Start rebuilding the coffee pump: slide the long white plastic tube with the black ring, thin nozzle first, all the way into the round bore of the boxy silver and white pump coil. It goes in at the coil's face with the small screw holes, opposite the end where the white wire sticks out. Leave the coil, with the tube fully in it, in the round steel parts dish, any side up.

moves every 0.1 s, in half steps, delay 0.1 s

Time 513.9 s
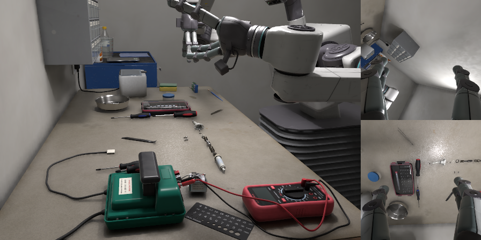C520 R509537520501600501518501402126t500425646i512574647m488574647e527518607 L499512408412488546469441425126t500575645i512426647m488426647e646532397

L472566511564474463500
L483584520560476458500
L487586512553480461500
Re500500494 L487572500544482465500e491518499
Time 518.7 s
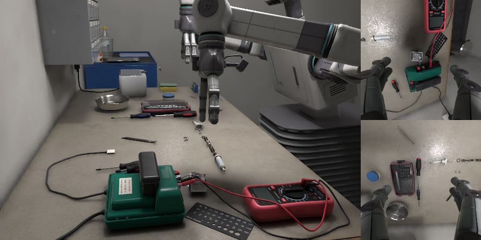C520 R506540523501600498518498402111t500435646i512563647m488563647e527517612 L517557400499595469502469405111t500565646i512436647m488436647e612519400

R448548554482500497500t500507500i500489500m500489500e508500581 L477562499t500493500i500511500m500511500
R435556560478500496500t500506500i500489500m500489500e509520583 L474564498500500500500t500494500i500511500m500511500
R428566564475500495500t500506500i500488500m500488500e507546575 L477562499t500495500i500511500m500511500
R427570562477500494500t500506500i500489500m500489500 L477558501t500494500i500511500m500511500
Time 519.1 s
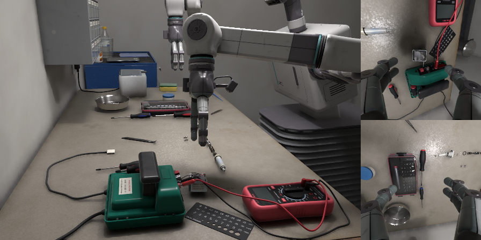C520 R494552534504599484518484403089t500444646i512550647m488550647e529521630 L512571400500595469502469405090t500557646i512450647m488450647e608522401

R438560555480500496500t500507500i500489500m500489500 L483542499t500493500i500511500m500511500
R450548547483500499500t500508500i500495500m500495500 L491530499t500492500i500504500m500504500
R468532533489500499500t500509500i500496500m500496500 L498510501t500491500i500505500m500505500
R482520522494500500500t500509500 L501500502t500491500
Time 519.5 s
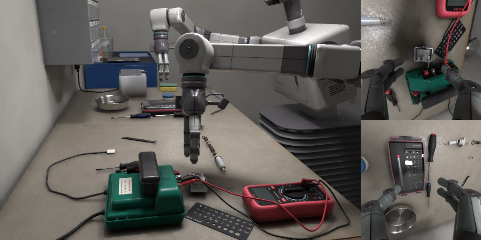C520 R482563543507596473517472406071t500453646i512541647m488541647e531530639 L509578399500595469501469405072t500547646i512458647m488458647e606524401

R491508511t500501500i500496500m500496500 Lt500500499
R498502507498500501500t500511499i500488499m500488499 Lt500490498i500512498m500512498
Rt500503500i500499500m500499500 Lt500497500i500501500m500501500
Rt500511498i500495499m500495499 Lt500491499i500504499m500504499
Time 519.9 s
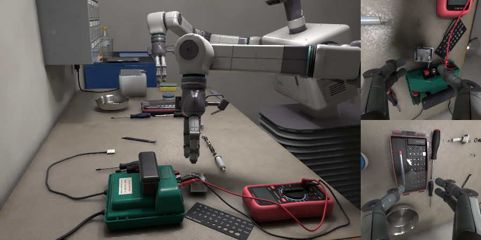C520 R481564544506595471518470406055t500462646i512534646m488534646e532531640 L509578399500595469501469405056t500539645i512466646m488466646e606524401

Rt500498500i500505500m500505500 Lt500501501i500495501m500495501
Li500496500m500496500
R503496501
R503494503 Lt500501500
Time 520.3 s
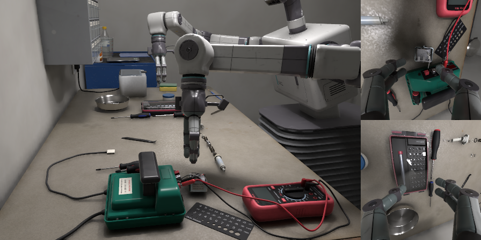C520 R481564544506595471518470406060t500460645i512538646m488538646e531531640 L509578399500595469501469405061t500540646i512462647m488462647e606524401

hold
Ri500501500m500501500
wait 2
L507508496
L513522488
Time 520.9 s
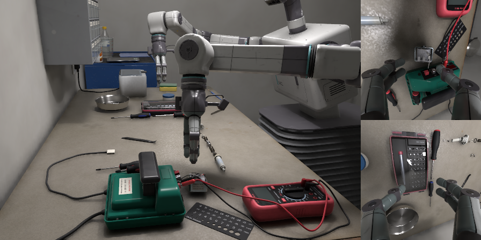C520 R481564544506595471518470406062t500460646i512539646m488539646e532531640 L509578399499595469502469405062t500540646i512461646m488461646e606524401

L516538478
L517544474500498500500
L511542480
L506534486
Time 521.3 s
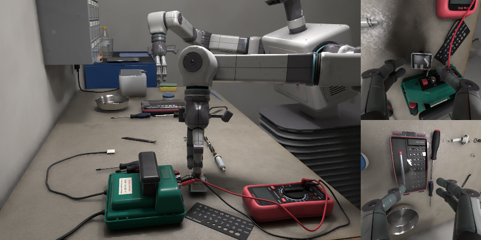C520 R481564544506596471518470406062t500460646i512539646m488539646e532531640 L512587394500595470502470405062t500540646i512461646m488461646e609527400

L503524491
L503512495t500501500
L503506497
hold
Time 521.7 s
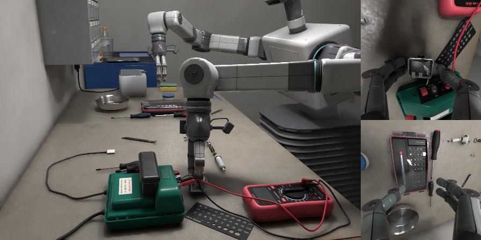C520 R481564545506595471518470406062t500460646i512539646m488539646e532531640 L512591393500595469502469405061t500539645i512461646m488461646e609528400

hold
Lt500502500
hold
Lt500498500i500503500m500503500
Lt500495500i500505500m500505500
Lt500495500i500505500m500505500
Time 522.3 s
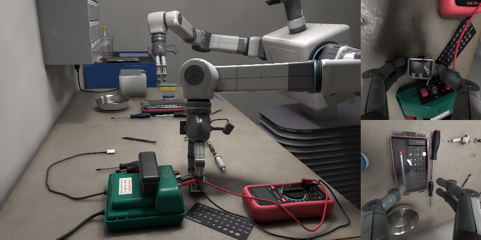C520 R481564545506595471518470406062t500460646i512539646m488539646e531531640 L512591393500595469502469405057t500537645i512463646m488463646e609528400

Lt500495500i500505500m500505500
Lt500495500i500505500m500505500
L502500499t500496500i500505500m500505500
Lt500501500i500501500m500500501
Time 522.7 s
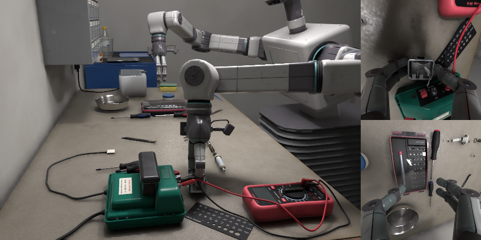C520 R481564544506595471518470406062t500460646i512539646m488539646e531531640 L512591393500595469502469405048t500533645i512468647m488468647e609528400

Lt500490498i500508499m500508499
Lt500478494i500517496m500517496
Lt500470489i500523493m500524493
Lt500471489i500524493
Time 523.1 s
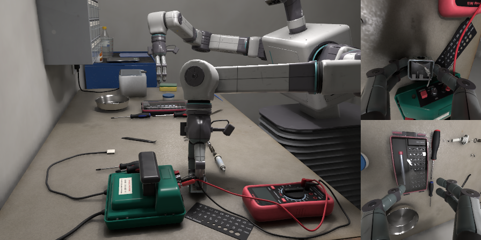C520 R481564545506595471518470406062t500460646i512539646m488539646e532531640 L512592392500595469502469405044t500530645i512469646m488469647e609528400

Lm500524493
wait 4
L501492504
L504486507e489492504
L508470512e499484503
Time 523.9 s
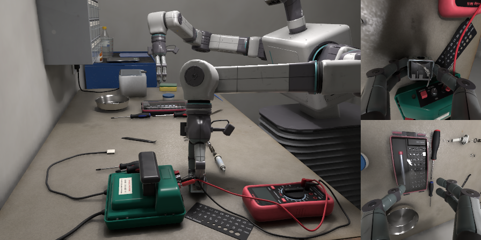C520 R481564544506596471518470406062t500460646i512539646m488539646e531531640 L513591393500595469502470405044t500530644i512469646m488469647e609528400

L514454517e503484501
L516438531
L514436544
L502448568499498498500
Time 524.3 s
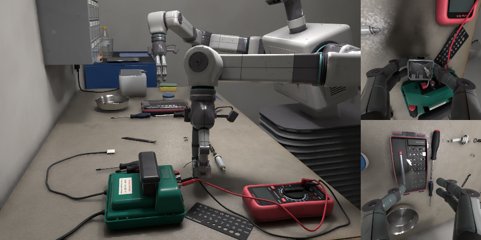C520 R482563544506596471518470406062t500460646i512539646m488539646e532531640 L515581398500595470502470405044t500530644i512469646m488469647e611525399

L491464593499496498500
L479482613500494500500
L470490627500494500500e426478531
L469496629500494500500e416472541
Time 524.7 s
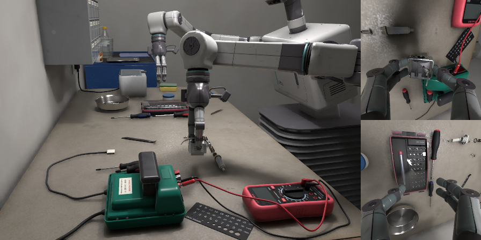C520 R481564545506595471518470406062t500460646i512539646m488539646e532531640 L511577420501595469506469405010t500511638i512484643m488484643e601522403

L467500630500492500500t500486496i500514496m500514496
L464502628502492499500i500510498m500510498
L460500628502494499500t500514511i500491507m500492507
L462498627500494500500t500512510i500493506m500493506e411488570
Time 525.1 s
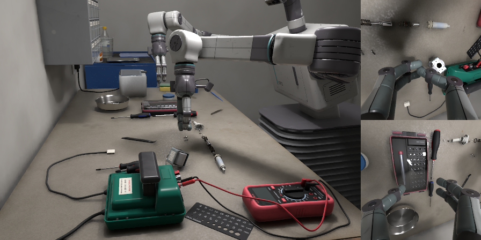C520 R481564544506596471518470406062t500460646i512539646m488539646e531531640 L503577446503595470510469405000t500503638i512493642m488493642e584518413

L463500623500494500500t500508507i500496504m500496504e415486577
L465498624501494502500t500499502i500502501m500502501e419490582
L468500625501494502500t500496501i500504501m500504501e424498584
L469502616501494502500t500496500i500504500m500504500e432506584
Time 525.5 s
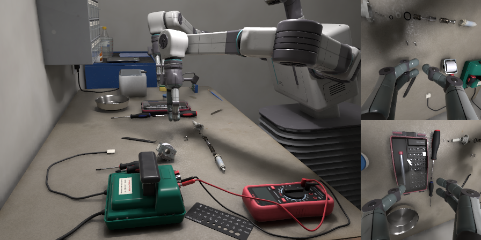C520 R481564545506595471518470406062t500460646i512539646m488539646e532531640 L496578472504595469515469406003t500510645i512489646m488490647e569515429

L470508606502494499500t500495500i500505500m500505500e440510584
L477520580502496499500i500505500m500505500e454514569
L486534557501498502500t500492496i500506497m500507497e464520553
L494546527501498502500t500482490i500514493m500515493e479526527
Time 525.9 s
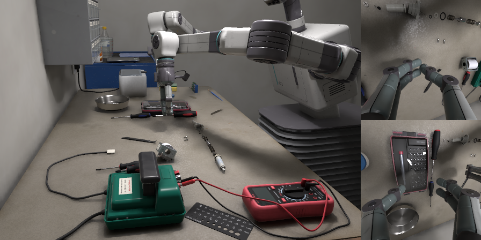C520 R481564545506595471518470406062t500460646i512539646m488539646e532531640 L491582490505595470518469407000t500505645i512495646m488495646e559517443

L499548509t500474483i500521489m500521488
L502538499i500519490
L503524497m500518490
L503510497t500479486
